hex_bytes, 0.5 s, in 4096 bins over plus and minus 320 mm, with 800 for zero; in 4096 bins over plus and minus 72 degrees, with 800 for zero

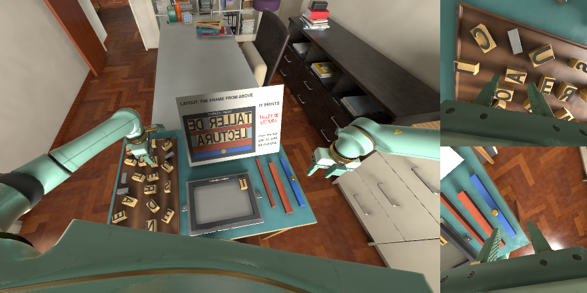R 345 524 246, 0 100 0, 99 0 -13, 50. L -294 589 358, 0 100 0, 23 0 -97, 53. Base. Camera 654, 0 83 56, 100 0 0

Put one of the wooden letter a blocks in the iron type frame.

8008008008008008008C980080B81480080080084A800800800
